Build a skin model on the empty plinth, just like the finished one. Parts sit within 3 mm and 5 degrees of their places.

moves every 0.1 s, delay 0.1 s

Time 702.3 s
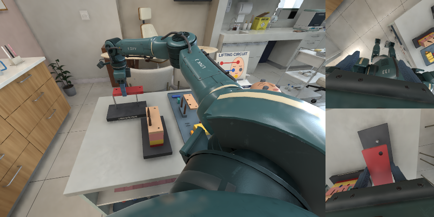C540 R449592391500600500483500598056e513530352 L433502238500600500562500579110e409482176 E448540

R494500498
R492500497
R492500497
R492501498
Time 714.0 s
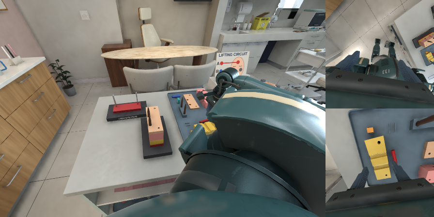C540 R557609356501600500473500596067e602557297 L433502238500600500562500579110e409482176 E448540

R501506500500500500497
R500507500
R500509500
R500510500
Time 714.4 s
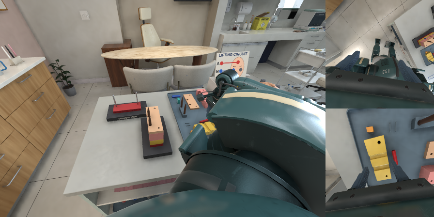C540 R557611356501600500473500596064e602557297 L433502238500600500562500579110e409482176 E448540

R500511500e500504500
R499512500
R499513500
R500512500
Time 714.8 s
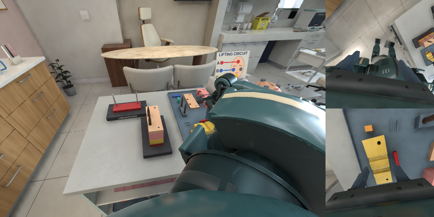C540 R557615356501600500473500596064e602557297 L433501238500600500562500579110e409482177 E448540

R501512500
R500511500
R500510500e499504500
R500508500
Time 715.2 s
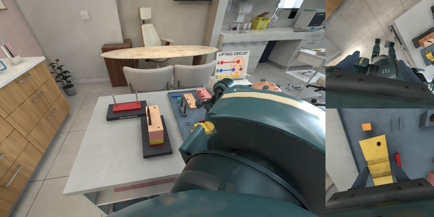C540 R557620356501600500472500596064e602558297 L433501238500600500562500579110e409482177 E448540

R500506500
R500504500
hold
hold
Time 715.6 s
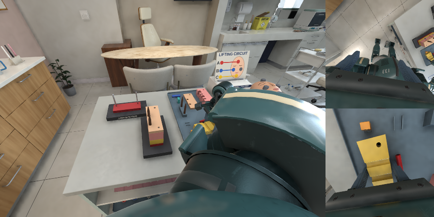C540 R557623356501600500473500596064e602558297 L433501238500600500562500579110e409482177 E448540

R500500500500500500478
hold
hold
hold
